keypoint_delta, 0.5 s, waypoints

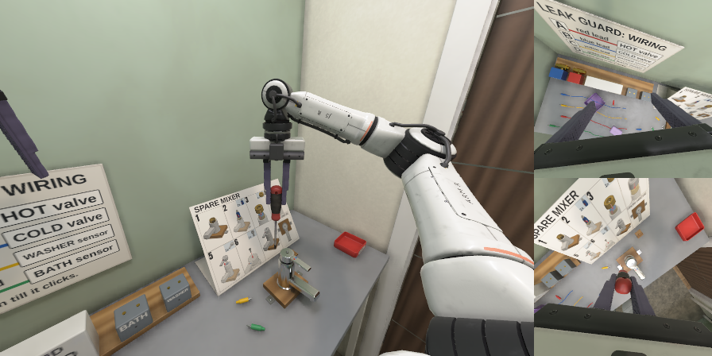R 25 218 442, 0 100 3, 100 0 -8, 31. L -398 94 212, -16 95 27, 42 -19 89, 128. Base. Camera 553, 0 33 94, 100 0 0

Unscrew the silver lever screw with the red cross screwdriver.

R522499510549500508464500480 L500500500
